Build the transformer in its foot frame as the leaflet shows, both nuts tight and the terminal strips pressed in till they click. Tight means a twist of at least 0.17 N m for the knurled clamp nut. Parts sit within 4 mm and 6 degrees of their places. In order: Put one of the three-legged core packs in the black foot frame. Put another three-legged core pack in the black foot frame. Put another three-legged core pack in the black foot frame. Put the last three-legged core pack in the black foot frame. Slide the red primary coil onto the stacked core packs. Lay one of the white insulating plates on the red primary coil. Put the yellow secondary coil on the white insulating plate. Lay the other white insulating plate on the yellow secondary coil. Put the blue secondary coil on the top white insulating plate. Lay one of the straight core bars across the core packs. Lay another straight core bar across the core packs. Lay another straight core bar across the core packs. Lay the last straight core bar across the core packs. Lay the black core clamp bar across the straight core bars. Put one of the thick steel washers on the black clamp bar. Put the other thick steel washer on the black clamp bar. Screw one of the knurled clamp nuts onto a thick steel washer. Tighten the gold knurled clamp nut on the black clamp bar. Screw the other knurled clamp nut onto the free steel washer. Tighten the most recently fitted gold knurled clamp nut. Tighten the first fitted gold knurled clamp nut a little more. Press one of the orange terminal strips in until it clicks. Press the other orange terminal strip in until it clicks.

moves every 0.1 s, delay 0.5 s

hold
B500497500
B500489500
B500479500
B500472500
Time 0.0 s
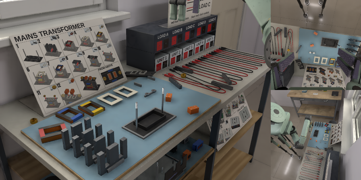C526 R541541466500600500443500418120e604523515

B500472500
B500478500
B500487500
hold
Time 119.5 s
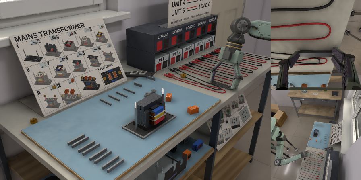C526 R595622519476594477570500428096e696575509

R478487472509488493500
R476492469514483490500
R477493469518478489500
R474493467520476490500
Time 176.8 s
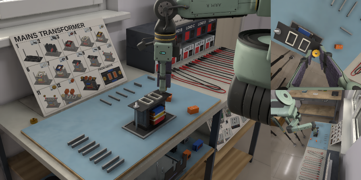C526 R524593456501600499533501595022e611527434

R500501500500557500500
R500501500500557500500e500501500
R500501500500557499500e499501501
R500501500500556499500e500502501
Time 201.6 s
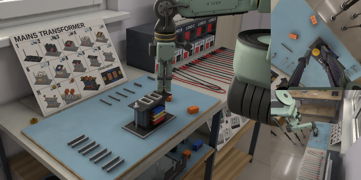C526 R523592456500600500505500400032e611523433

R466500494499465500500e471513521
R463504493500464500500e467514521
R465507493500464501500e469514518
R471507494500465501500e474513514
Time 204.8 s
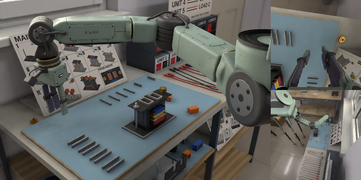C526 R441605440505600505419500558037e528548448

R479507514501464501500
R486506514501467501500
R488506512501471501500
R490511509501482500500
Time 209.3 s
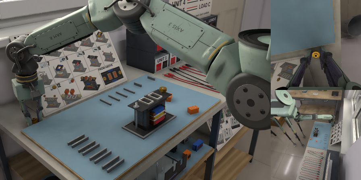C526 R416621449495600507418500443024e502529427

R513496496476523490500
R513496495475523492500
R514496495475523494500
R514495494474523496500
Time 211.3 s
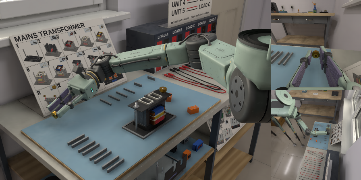C526 R440610441444531423419500559024e554565455

R501505500
R501507500
R500507500
R500506500
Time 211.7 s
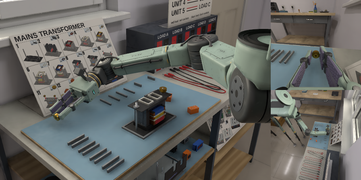C526 R441611441444531423419500558024e555566455

R500506500
R500505500
R500504500
R500503500
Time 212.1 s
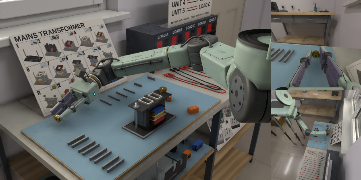C526 R441612441444531423419500559024e555567454

R500502499
R500502500
R501502500
hold
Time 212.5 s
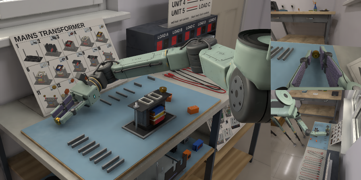C526 R441615441444531423419500559024e554569454

R501502500
R500500500
hold
hold
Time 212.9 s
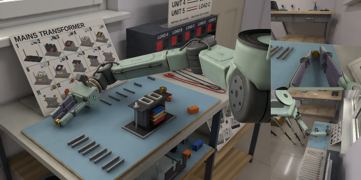C526 R441617441444531423419500559024e554569454

hold
hold
hold
R500500500500500500516
hold
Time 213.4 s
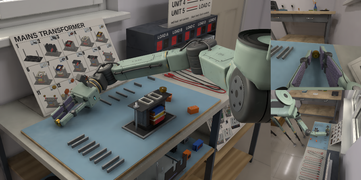C526 R441617441444531423419500559024e554569454

hold
hold
hold
hold
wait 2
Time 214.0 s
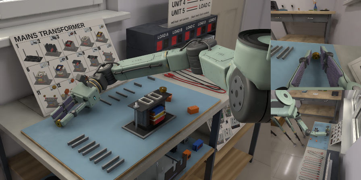C526 R441617441444531423419500559031e554569454

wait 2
R500490501
R498481503
R494478507502500499500
R490481509505500496497
R487485511513499490500
R486488513521499485500
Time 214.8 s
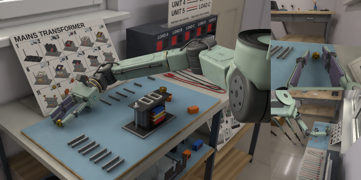C526 R441617441444531423419500559040e554569454

R484487516526499482500e465439490
R484487518527500481500e459439483
R485487516528500480500
R487489512529499480500e459456474
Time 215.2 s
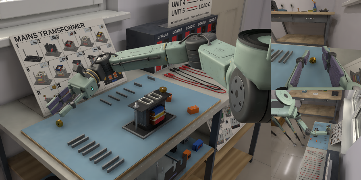C526 R439608444445535424419500559039e552563455

R494493503529499480500e469468477
R501498494528499481500e478476481
R508501486529499481500e481478482
R512503481529500481500e481484483
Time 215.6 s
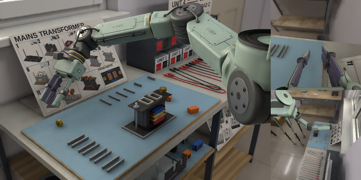C526 R432603450459570442418500557037e538540451

R514504478529500480500e478492483
R515506477528499480500e474500483
R513506480524499483500e475508487
R511508484518499488500e480514493
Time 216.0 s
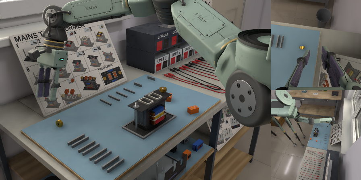C526 R430600452485596477417501556037e524525441

R509514488510500493500e489517500
R507517491e496519506
R504512494e499514506
hold
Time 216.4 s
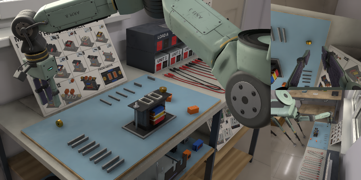C526 R435601443513597518417500556037e515521434

hold
hold
R499506499500499500500
R498512497500498500500
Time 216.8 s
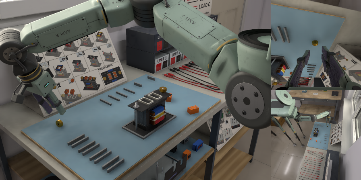C526 R439606438523591535417500556037e510527433

R498515497
R498516499
R499515500
R500514500
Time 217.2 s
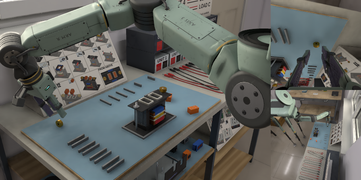C526 R439607437524591535417500556037e510529434

R500508500
R500502500500500500464
hold
hold
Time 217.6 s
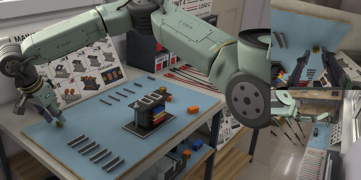C526 R438614437523591535416500554037e509532434

hold
hold
hold
hold
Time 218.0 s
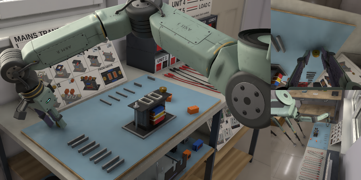C526 R438616437523591535416500555033e508534434

hold
R500499500
R502490502
R503482504498500501500
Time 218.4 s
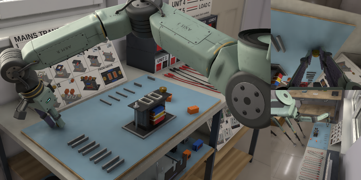C526 R438616437523591535416500555023e508534434

R503485504490500506500
R503496504482501511500
R503501504475501516500
R503502504471500519500
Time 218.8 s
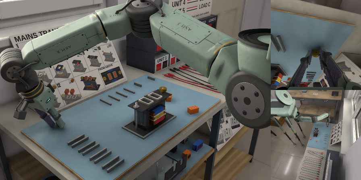C526 R438616437523591535416500554022e508534434

R503502505470501520500
R503503505470501519500
R502503504470500519500
R502503505472501519500
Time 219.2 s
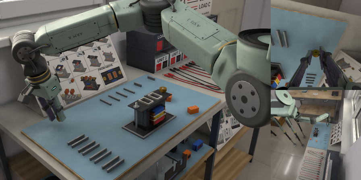C526 R440611438513597519416501555022e517532439

R502505506480501514500
R502507506488500508500
R501506503495500503500
hold
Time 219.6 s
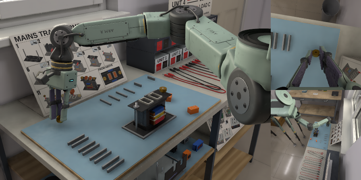C526 R441612440485596476417501555022e538544451

hold
hold
R500501500
R500502500
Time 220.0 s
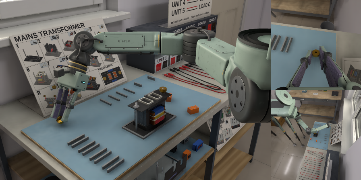C526 R442614442469583453417500555022e549561454

R500503499
R501504499
R501503500
R500502500
R500502500
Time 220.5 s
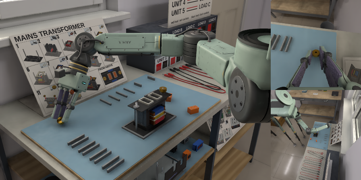C526 R442615443469582452417500556022e550562454

R500500500
hold
hold
hold
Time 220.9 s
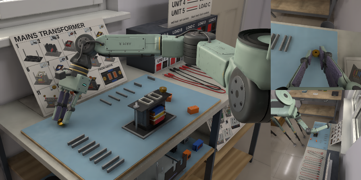C526 R442616442469582452417500556022e550563454

hold
hold
R500500500500500500514
hold
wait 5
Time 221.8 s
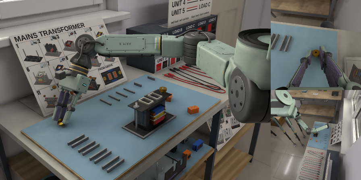C526 R442616442469582452417500556024e550563454

R500493500
R500483499
R500481499506495497500
R500488499514489492500
R500494499521486489500
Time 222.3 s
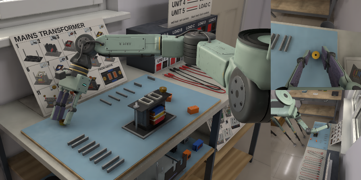C526 R442616442469582453417500556036e550563454

R500496499525484488500
R500497500526483489500
R500500500526483491500
R500507500519488494500
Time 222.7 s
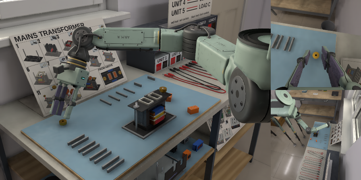C526 R442610442473586456414500551036e549559454

R499514499510494497500
R499513500
hold
R500501500
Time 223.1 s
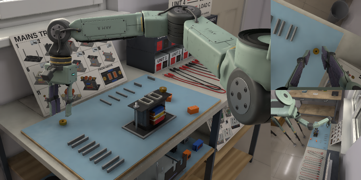C526 R442609442496599486404500530036e536544451

hold
hold
hold
R500504501
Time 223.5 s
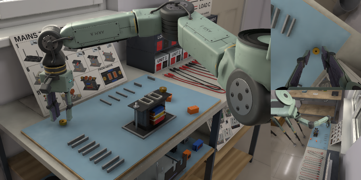C526 R442613442500600500402500522037e531540448

R500508501
R500510501
R500509500501500500500
R500506499
R500502499500500500464
hold
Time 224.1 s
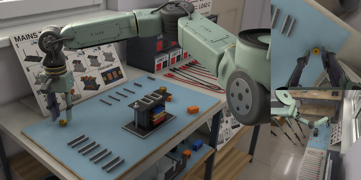C526 R442614442500600500402500522036e531541449

hold
hold
hold
hold
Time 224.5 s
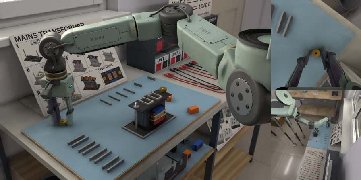C526 R442618442500600500402500522036e531542449

hold
hold
R500498500
R502490499
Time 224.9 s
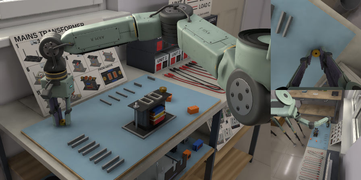C526 R442618442500600500402500522024e531542449

R505481498
R513479498
R520482497500498500500
R522485497500487500500
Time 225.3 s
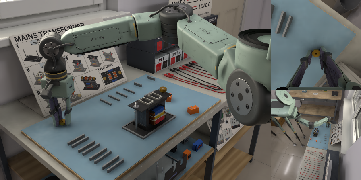C526 R442618442500600500402500522023e531542449

R525484495500475499500
R533482494499469499500
R542480492499468499500
R548479492499468500500
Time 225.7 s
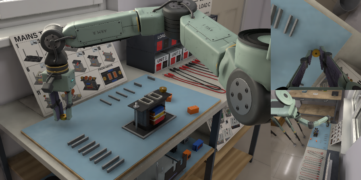C526 R445611441500600500402500522022e534539449

R549479492500469499500
R549479492500469499500
R548479492499469499500
R546481492499468499500
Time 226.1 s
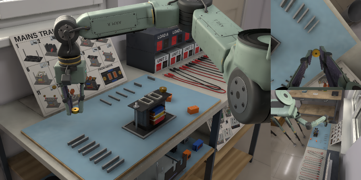C526 R456604439500600500400500491022e545535451

R542484492499468499500
R534489494500473499500
R528493495500481499500
R522500497499490499500
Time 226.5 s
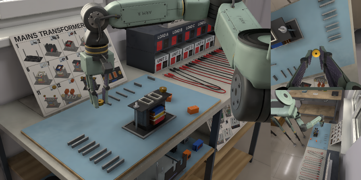C526 R476595436499600501415500448022e566531452

R518506498
R510506499
hold
hold
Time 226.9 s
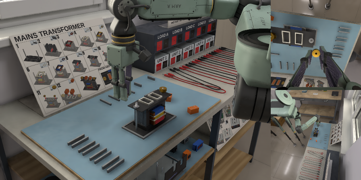C526 R494588433499600501446500416022e583532449

hold
hold
R500502501501500500500
R500505501
